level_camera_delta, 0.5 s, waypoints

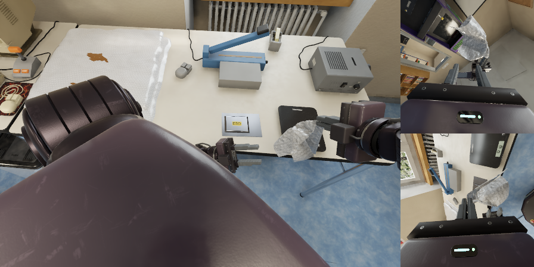R 296 389 254, -10 71 70, 10 71 -70, 2. L 175 559 240, 86 -48 -18, -24 -69 68, 40. Camera 1456, 0 87 49, 100 0 0

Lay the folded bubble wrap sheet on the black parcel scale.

R500500500500500500498 L533520474444518472500
